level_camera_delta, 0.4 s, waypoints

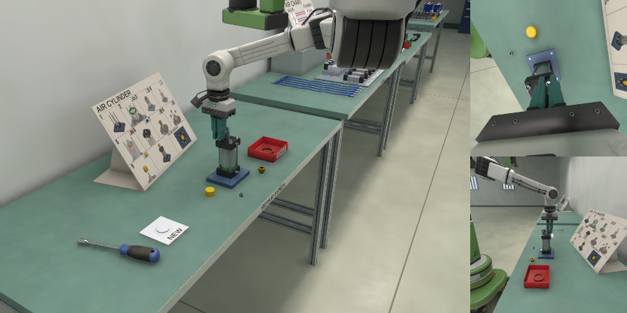R -48 525 1189, 0 100 0, -83 0 56, 9. Base. Camera 684, 0 45 89, 100 -1 0

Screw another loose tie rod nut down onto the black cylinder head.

R500500500500602500491 B500500500
